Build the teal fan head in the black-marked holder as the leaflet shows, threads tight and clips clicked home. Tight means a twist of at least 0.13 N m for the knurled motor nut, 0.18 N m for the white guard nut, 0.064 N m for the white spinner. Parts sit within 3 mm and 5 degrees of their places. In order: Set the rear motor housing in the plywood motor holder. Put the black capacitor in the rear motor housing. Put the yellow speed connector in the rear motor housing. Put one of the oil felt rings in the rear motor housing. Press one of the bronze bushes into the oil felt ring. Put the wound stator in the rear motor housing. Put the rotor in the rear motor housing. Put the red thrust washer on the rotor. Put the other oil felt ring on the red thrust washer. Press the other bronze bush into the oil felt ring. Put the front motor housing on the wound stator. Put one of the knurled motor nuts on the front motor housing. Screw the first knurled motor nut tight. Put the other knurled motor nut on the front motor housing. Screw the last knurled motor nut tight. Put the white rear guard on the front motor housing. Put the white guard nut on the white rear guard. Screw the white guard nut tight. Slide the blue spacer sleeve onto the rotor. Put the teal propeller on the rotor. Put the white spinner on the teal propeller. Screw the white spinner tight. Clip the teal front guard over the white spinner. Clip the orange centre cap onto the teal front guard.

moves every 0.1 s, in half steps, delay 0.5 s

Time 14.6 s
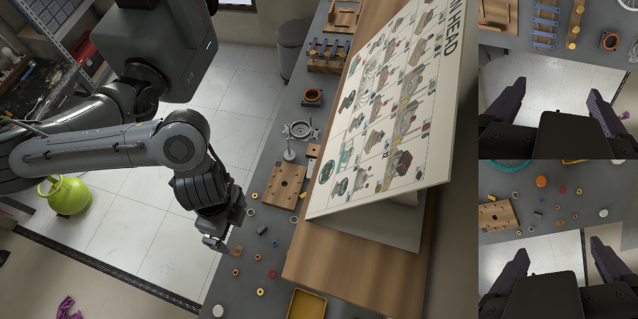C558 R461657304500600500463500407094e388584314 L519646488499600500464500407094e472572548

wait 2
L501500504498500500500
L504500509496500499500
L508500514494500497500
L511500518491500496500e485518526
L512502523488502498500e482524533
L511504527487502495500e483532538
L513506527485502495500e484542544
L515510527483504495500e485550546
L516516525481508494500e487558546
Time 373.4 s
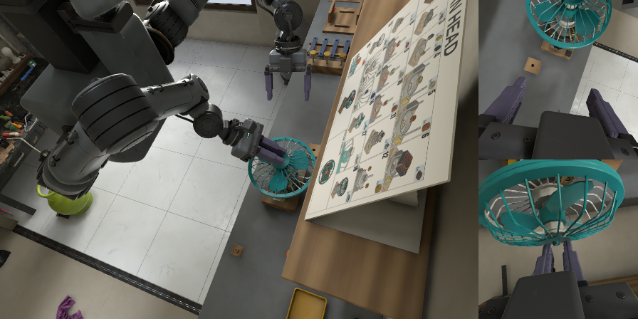C558 R490678355576561479528499596018e435579324 L497675401491587452402500519094e477617505

hold
hold
hold
R498504467501500504532
R492508431504500509500
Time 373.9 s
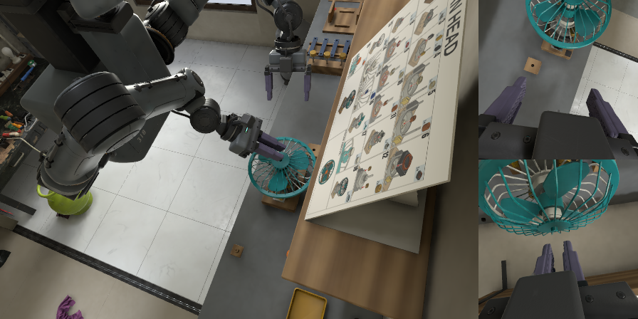C558 R490672355576561479528499596018e431575322 L498675401491587452402500519094e477617505

R490514401505502515500
R491520386507502520500e442520361
R495536387509502526500
R495556393510504532500
R497578406512506535500
R499594420513506537500e490590423
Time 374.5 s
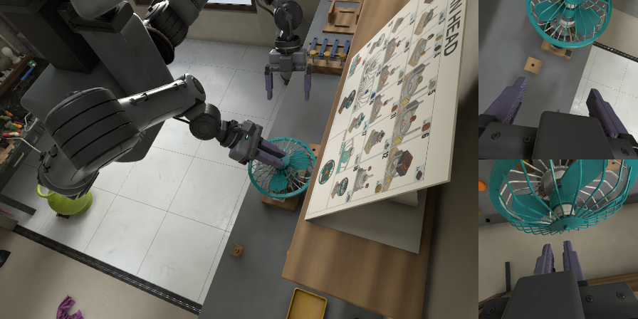C558 R489674345573565480528499596018e427577305 L498675401491587452402500519094e477617505

R501606431513506537500e507606438
R503610440512506535500e518600461
R503590454509504528500e518580479
R500562467507502520500e516550493
R499532482502502511500e510522500
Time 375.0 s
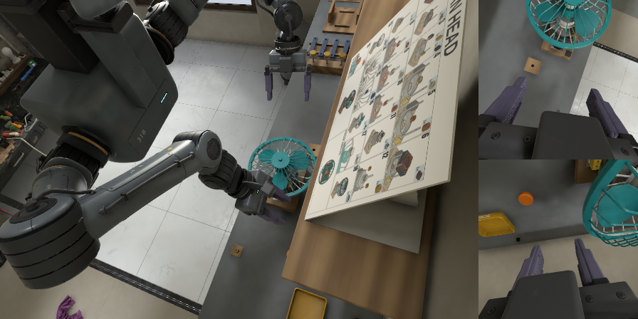C558 R488689316550585484532498595050e416594274 L497675401491587452402500519094e477617505

hold
hold
hold
R506524501
R512546500
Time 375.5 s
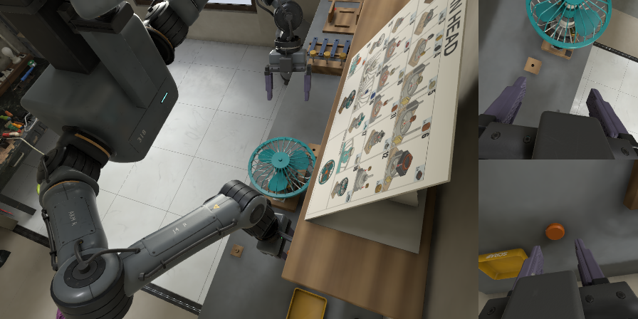C558 R488713303525596491536499593050e420612269 L498674401491587452402500519094e477616505

R513550498
R511540498
R505522497
hold
hold
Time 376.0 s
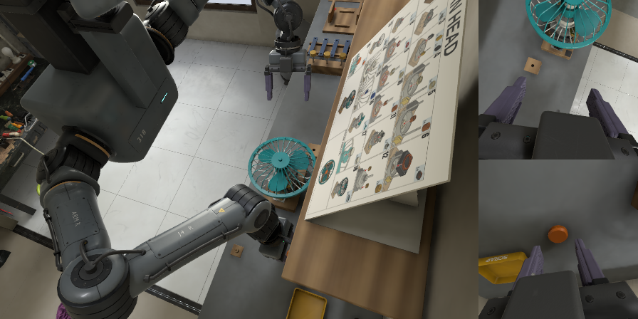C558 R489717302524597491537500593050e422615269 L497675401491587452402500519094e477617505

R500500500500500500460
R500500500500500500460
R500500500500500500460
hold
hold
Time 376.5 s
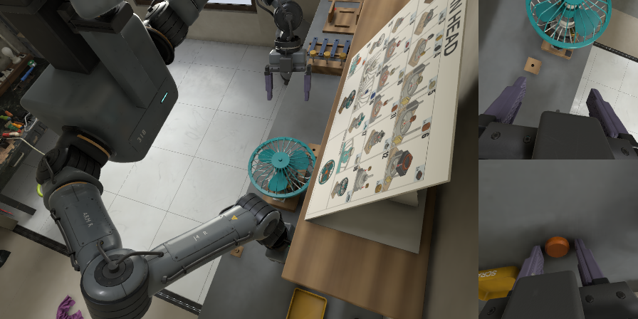C558 R491724302525597491537500593050e424618270 L497675401491587452402500519094e477617505

R500500500500500500460
R500500500500500500490
R500500500500500500490
R500500500500500500490
hold
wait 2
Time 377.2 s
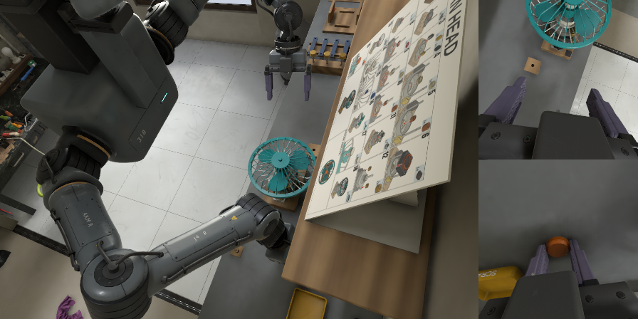C558 R491724302525597491537500593034e424618270 L497675401491587452402500519094e477617505

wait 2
R499472504
R494442509
R479420527e482448501
R463410548e482440507
R458408561e488444512
R464408564e492444519
R475408567e500440531
R487408571
R500412577e514436556
